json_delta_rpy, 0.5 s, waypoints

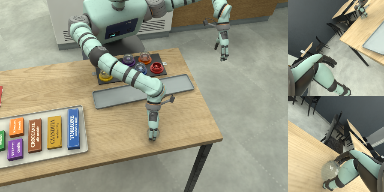R 792 -144 815, 0 0 -100, 82 -57 0, 55, tips 13 2 105, 18 71 105, 3 68 106. L 597 339 930, 0 0 -100, -97 26 0, 72, tips 13 3 104, 17 -81 106, 4 -81 106. Base. Camera 1335 -523 1822, -56 33 -76, 48 88 3

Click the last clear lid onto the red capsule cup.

{"right": {"position": {"x": -1.6, "y": 0.6, "z": 16.8}, "grip": 0.48, "thumb": {"thumb_x": 0.2, "thumb_y": 14.1, "thumb_z": 0.1}, "index": {"index_x": 0.0, "index_y": -7.0, "index_z": 0.0}, "middle": {"middle_x": 0.3, "middle_y": -0.6, "middle_z": -1.0}}, "left": {"position": {"x": -0.1, "y": 0.0, "z": 0.0}, "thumb": {"thumb_x": 0.0, "thumb_y": -0.1, "thumb_z": 0.0}, "index": {"index_x": 0.0, "index_y": -0.3, "index_z": 0.0}, "middle": {"middle_x": 0.0, "middle_y": -0.2, "middle_z": 0.0}}}
